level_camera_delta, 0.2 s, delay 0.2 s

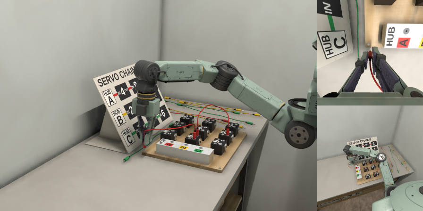R -29 534 1284, 0 100 -1, 91 0 -41, 10. Base. Camera 604, 1 30 95, 100 -3 0

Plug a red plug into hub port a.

R516465503500499500495 B500500500
